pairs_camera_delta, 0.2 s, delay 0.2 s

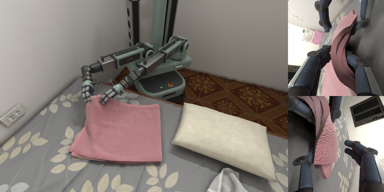R -323 35 871, 29 84 -46, -22 -41 -89, 45, tips 0 -33 146, 12 29 147, -12 30 147. L -249 33 876, -72 64 -27, -10 29 95, 4, tips 0 15 147, 12 -6 148, -12 -6 147. Camera 775, 1 -69 -73

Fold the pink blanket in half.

R: position x=+2 y=+4 z=+6 rotation rx=-2.1 ry=-8.6 rz=+4.1 grip=-7 thumb thumb_x=+0 thumb_y=+4 thumb_z=-1 index index_x=+0 index_y=-1 index_z=-1 middle middle_x=+0 middle_y=-2 middle_z=-1 | L: position x=+0 y=+9 z=+9 rotation rx=-7.0 ry=+7.3 rz=-3.3 grip=-4 thumb thumb_x=+0 thumb_y=-33 thumb_z=-19 index index_x=+0 index_y=+25 index_z=-14 middle middle_x=+0 middle_y=+24 middle_z=-13
